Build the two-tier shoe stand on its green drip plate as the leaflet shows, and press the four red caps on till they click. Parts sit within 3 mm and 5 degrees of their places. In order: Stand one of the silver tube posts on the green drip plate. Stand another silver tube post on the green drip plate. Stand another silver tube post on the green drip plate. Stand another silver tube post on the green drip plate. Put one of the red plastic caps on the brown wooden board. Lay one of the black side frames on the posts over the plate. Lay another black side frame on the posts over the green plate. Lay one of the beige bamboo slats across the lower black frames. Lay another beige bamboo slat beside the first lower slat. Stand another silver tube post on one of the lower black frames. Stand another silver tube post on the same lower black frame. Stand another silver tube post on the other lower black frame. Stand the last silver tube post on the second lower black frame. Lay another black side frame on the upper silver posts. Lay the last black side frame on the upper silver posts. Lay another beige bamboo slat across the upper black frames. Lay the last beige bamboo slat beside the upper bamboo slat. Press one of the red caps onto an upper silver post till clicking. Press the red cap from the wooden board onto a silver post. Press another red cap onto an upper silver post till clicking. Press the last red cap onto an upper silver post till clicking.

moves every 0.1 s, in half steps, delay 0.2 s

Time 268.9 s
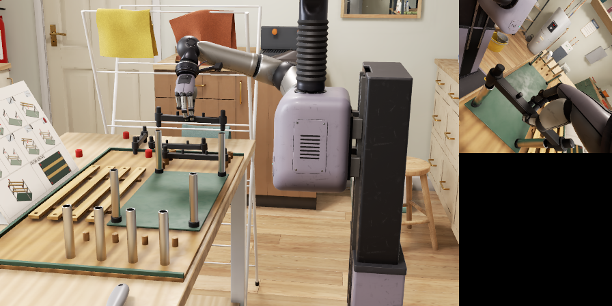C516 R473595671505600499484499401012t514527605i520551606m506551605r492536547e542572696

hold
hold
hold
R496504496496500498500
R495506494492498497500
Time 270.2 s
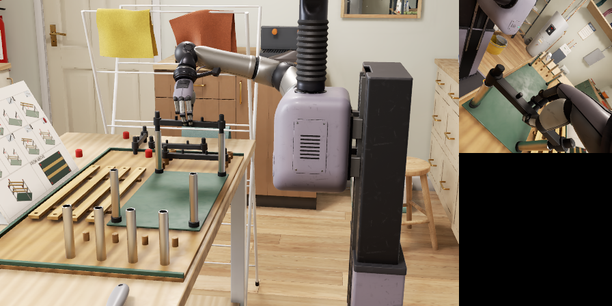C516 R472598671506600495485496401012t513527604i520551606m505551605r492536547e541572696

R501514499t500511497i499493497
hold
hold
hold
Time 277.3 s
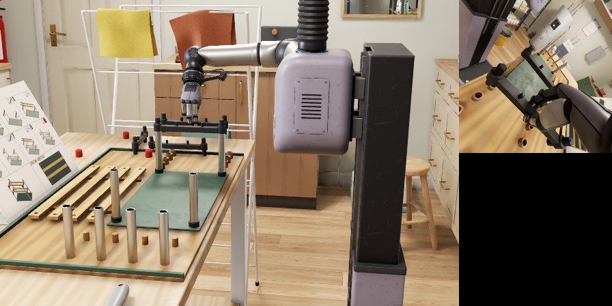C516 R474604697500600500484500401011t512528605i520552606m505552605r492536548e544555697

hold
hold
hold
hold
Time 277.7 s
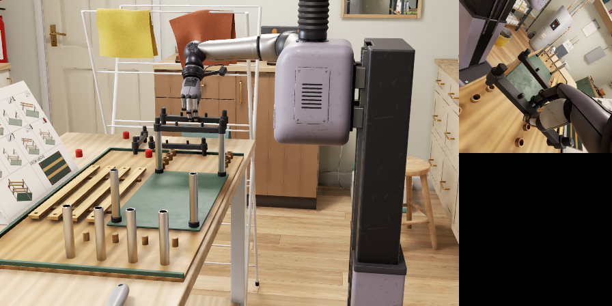C516 R474601697500600500484500401011t512528605i520552606m505552605r492536548e544550697

R498474477
R495452456
R489426429
R487414412
R485418395499500499500
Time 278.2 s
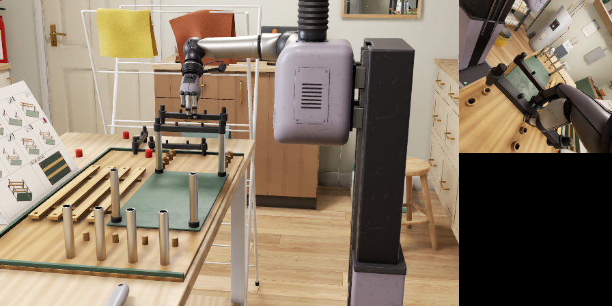C516 R474597693500600500484500401011t512528605i520551606m505552605r492536548e545550697

R486432383t502511496r500501499
R485458373
R484480366
R482498362e472484499
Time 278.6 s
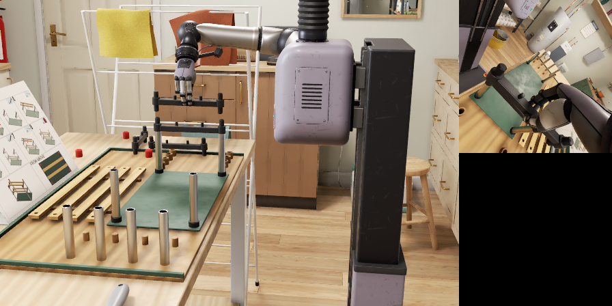C516 R471584673501600500484500401012t512528604i520551606m505552605r492536547e544547697

R481506360
R481512360
R481512360
R481514360
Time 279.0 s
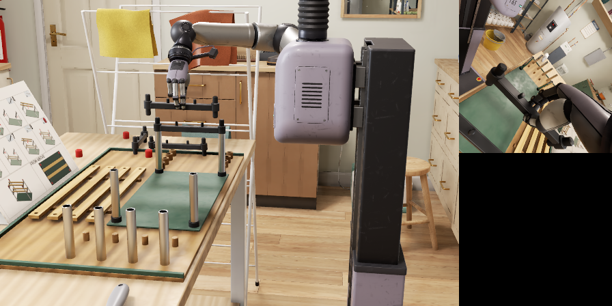C516 R468583653501600500484501401012t512528604i520551606m505552605r492536547e540545696

R481514360499500501500
R482514362
R482512362
R484512360e406462450
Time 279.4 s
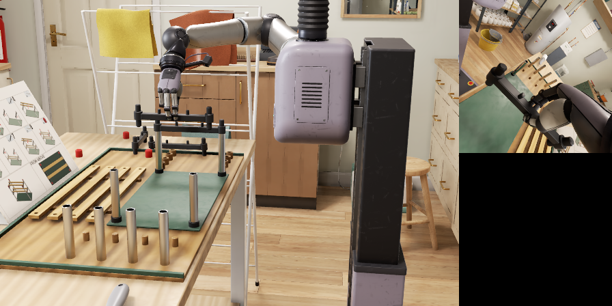C516 R465586630501600500484501401012t512528604i520551606m505552605r492536547e529538694

R481514360
R483514359
R481514360
R481512363
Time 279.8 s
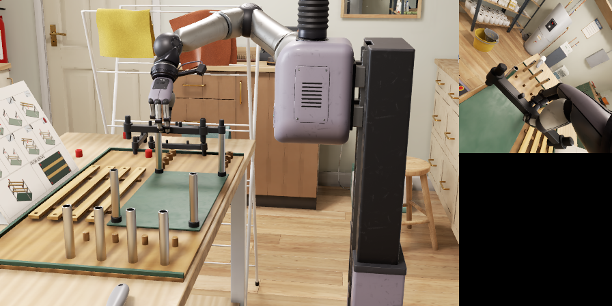C516 R462588608501600501484501401012t512528604i520551606m505552605r492536547e513531686

R482516370
R488524400e437492425
R492532434e456504448
R496526469
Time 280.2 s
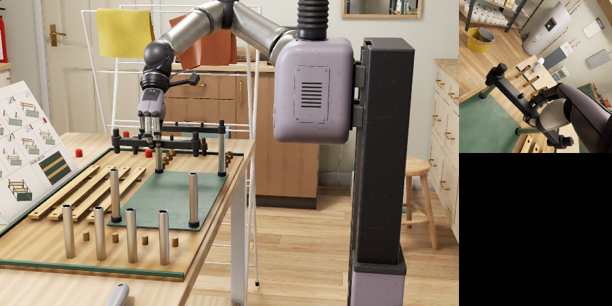C516 R459590585501600500484501401012t512528604i520551606m505552605r492536547e498525671

R498514489
hold
hold
hold
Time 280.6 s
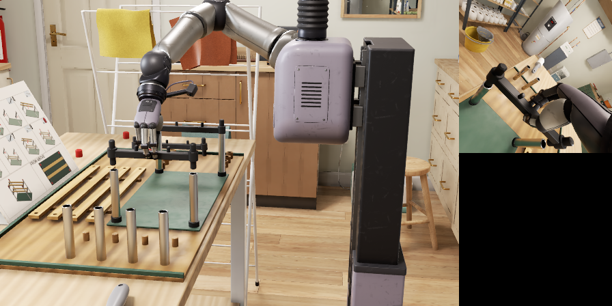C516 R458595580501600500484500401012t513528604i520551606m505552605r492536547e492525664

hold
Rt502511497i499493497
hold
hold
R501506499494504500500
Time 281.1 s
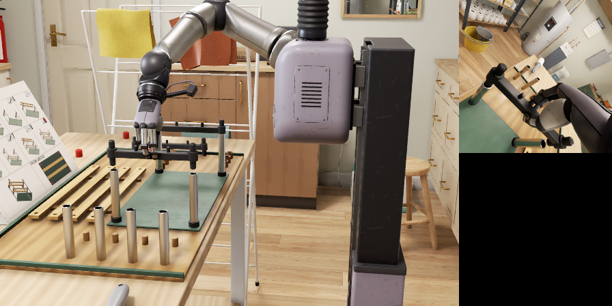C516 R458595580500600500484500401012t513527604i521551605m505552605r492536547e492525664

R501510501492508500500
R501514501492506500500
R501510501494504500500
R501510499
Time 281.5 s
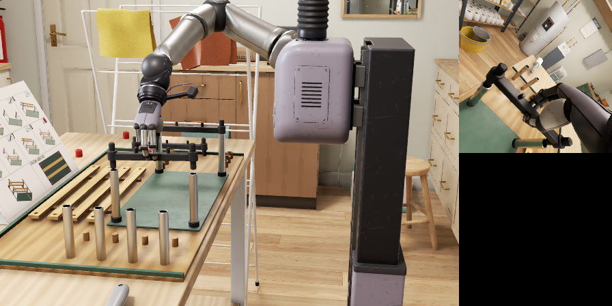C516 R458596580500600497482497402012t513527604i521551605m505552605r492536547e492526665

R503512497
R503518497
R501520499
R501522499
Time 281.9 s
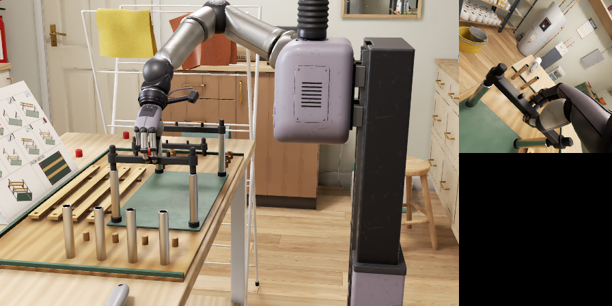C516 R458598580500600495481495402012t513527604i521551605m505552605r492536547e492527666

R499522499
hold
hold
hold
